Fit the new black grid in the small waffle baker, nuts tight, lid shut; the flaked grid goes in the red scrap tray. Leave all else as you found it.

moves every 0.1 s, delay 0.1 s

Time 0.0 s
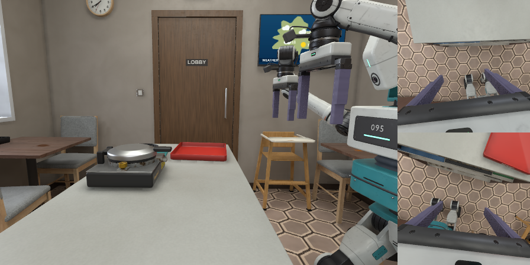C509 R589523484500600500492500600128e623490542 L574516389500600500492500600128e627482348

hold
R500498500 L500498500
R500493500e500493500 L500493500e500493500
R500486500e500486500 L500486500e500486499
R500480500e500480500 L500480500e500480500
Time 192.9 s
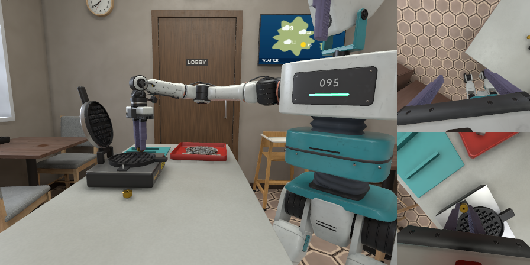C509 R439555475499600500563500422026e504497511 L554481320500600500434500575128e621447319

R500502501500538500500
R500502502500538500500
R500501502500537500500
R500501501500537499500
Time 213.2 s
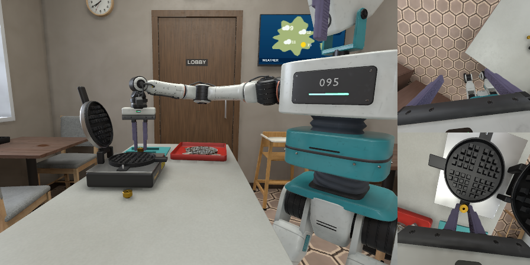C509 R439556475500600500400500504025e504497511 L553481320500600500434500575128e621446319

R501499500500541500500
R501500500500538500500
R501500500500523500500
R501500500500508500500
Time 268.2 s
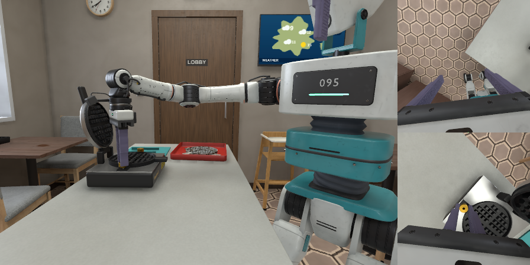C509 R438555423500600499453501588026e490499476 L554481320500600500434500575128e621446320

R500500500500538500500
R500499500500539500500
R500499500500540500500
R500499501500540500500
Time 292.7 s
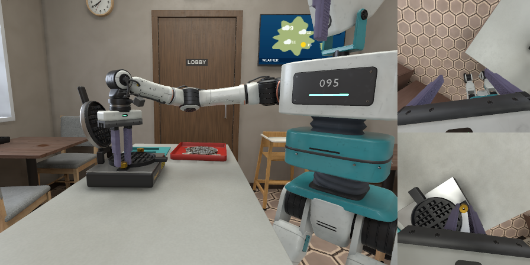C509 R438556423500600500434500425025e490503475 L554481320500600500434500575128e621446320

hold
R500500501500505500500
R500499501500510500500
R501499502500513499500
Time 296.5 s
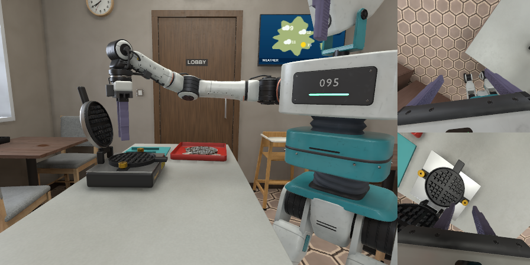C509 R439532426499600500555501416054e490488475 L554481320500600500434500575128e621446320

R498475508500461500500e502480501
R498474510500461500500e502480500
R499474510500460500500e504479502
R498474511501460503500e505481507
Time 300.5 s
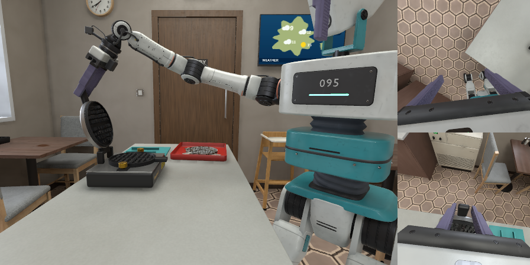C509 R394500450443582501502500600045e494475482 L554481320500600500434500575128e621446320

hold
R500500500500500500497
hold
R500500500500500500497
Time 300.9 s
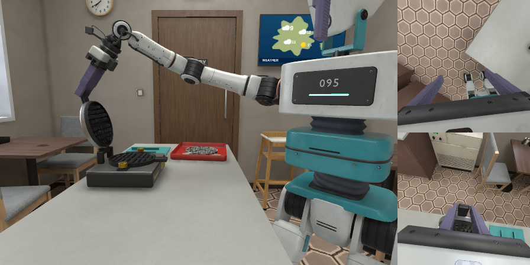C509 R394500450443582501502500600039e494475482 L554481320500600500434500575128e621446320

hold
R500500500500500500497
hold
R500500501500500500497
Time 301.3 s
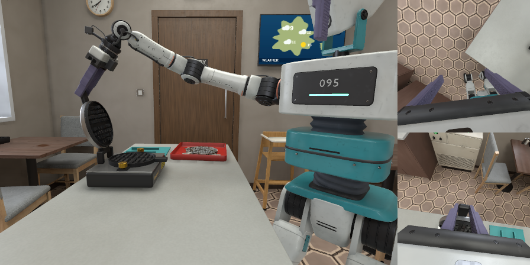C509 R394500450443582501502500600033e493475482 L554481320500600500434500575128e621446320

hold
hold
hold
R504499501500500500497
R508498501
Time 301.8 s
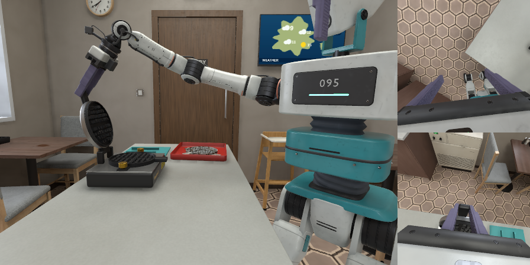C509 R394500450443582501502501600032e494475482 L554481320500600500434500575128e621446320

R512498500
R514498500
R516498500
R517499500
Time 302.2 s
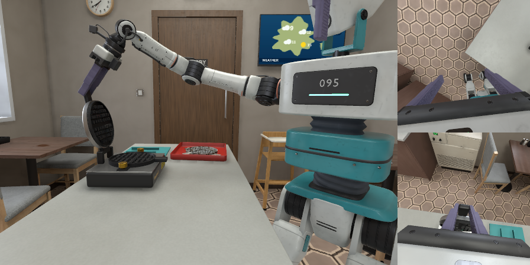C509 R398498450442581501502500600032e495476488 L554481320500600500434500575128e621446320

R518499500
R519500501
R520500501
R521500501e505499513
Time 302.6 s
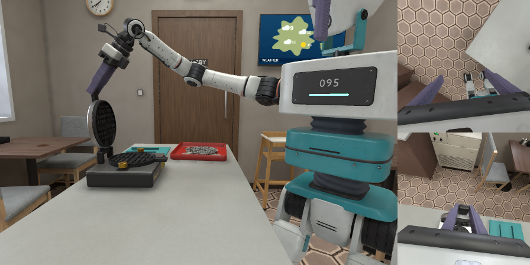C509 R406497450442581501502500600032e497477494 L554481320500600500434500575128e621446320

R520500501
R519501500
R518502500
R519503499
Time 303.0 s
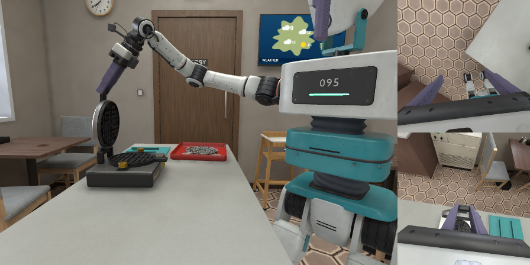C509 R414497450442581501502500600032e499478499 L554481320500600500434500575128e621446320

R518503499
R518503499
R518503499
R518504500
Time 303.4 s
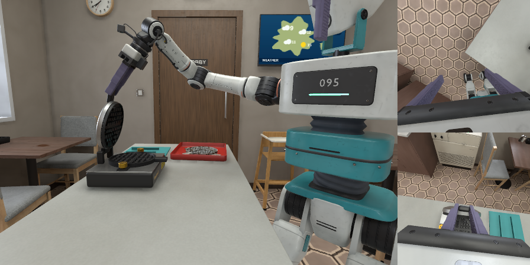C509 R422498449442581501502500600032e500480503 L554481320500600500434500575128e621446320

R518504500
R518505500
R518505500
R518506500
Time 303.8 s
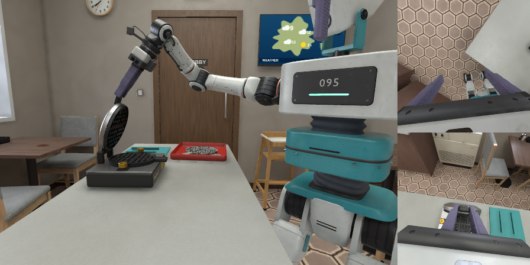C509 R430500449442581501502500600032e502482506 L554481320500600500434500575128e621446320

R517507500
R517507500
R516508500
R515508500
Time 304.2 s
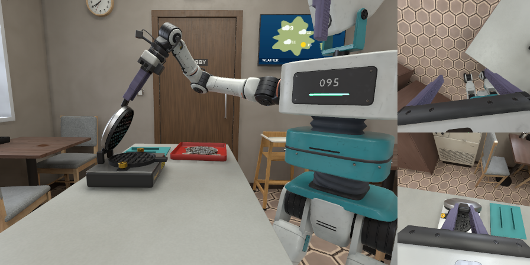C509 R437504449442582501502500600032e504484509 L554481320500600500434500575128e621446320

R515509500
R516509500
R516510500
R515510499
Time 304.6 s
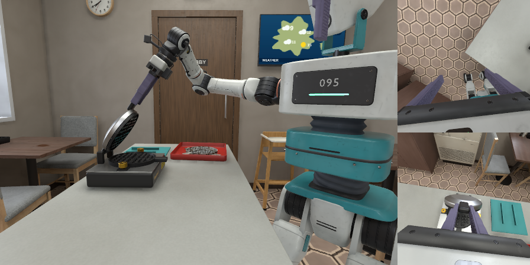C509 R444507449442581501502500600032e505486512 L553481320500600500434500575128e621446320

R514511500
R514512500
R514514501
R512513502
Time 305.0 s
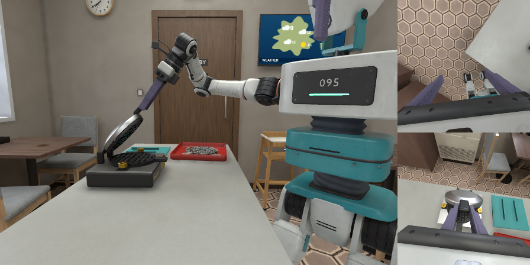C509 R450512449442582501502500600032e507488515 L554481320500600500434500575128e621446320

R507508502
hold
hold
hold
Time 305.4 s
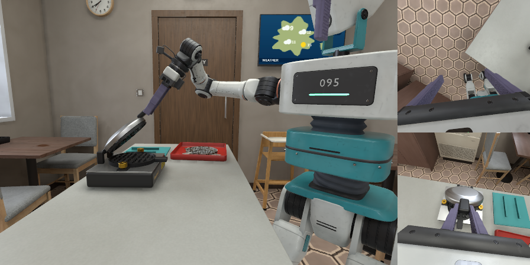C509 R453515449442582501502500600032e508489516 L554481320500600500434500575128e621446320

R505507502
R510513501
R510515502
R509515502
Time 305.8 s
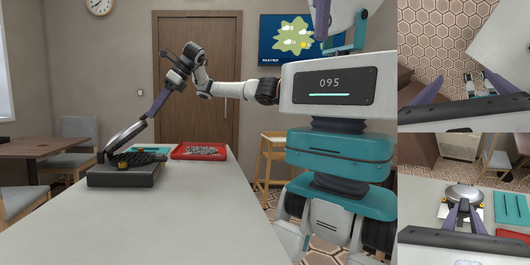C509 R456519449442582501502500600032e509490517 L554481320500600500434500575128e621446320

R510516502
R510516501
R509516501
R509517501
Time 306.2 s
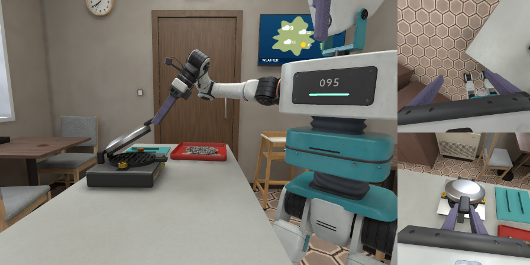C509 R461526449442582501502500600032e511492519 L554481320500600500434500575128e621446320

R508517501
R507518500
R506518500
R505517500
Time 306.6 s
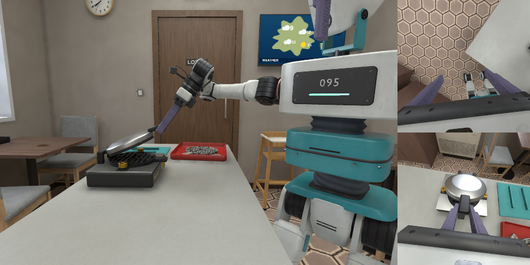C509 R464534448442582501502500600032e513493521 L554481320500600500434500575128e621446320

R504517500
R504518500
R503518500
R503518500
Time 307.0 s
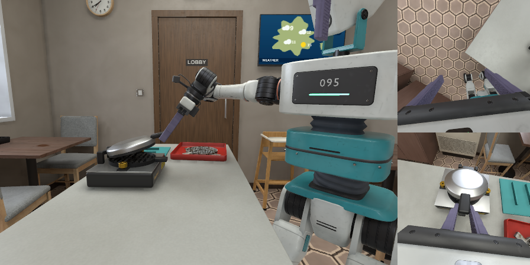C509 R467541448442582501502500600032e514494522 L554481320500600500434500575128e621446320

R501516500
R501514500
R500512500
R500510500
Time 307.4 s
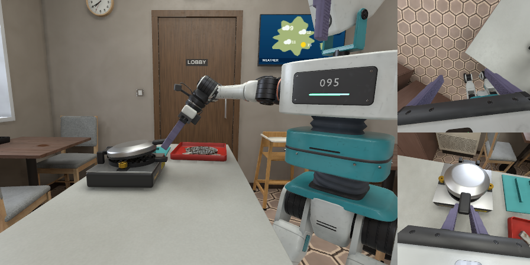C509 R468548448443582501502500600032e514495522 L554481320500600500434500575128e621446320

R500507500
R500507500
R499505500
R499504500
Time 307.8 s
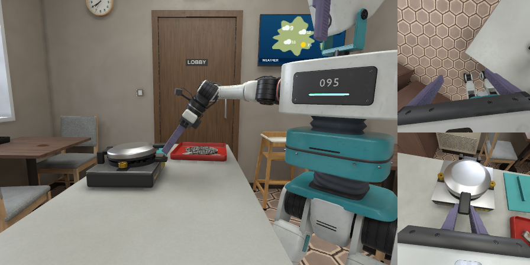C509 R468551448443582501502500600032e514495522 L554481320500600500434500575128e621446320

R499504500
R499504500
hold
hold
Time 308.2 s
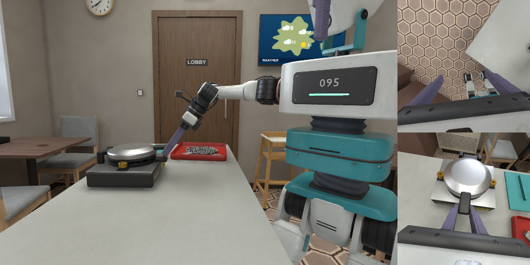C509 R468552448443582501502500600032e514495522 L554481320500600500434500575128e621446320

hold
R498501500
R498503500
R499503500
R499503499
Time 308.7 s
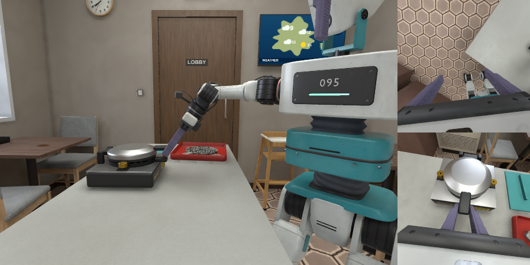C509 R469553448443582501502500600032e514495522 L554481320500600500434500575128e621446320

R499503500
R499503500
R498503500
R498503500
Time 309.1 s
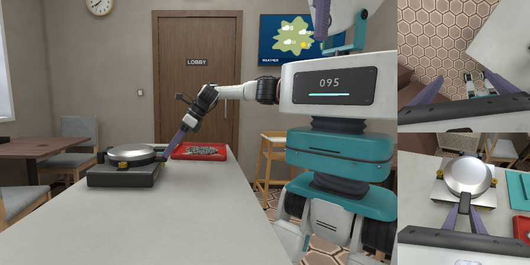C509 R469554448443582501502500600032e514495522 L554481320500600500434500575128e621446320

hold
hold
R498503500500499500538
hold
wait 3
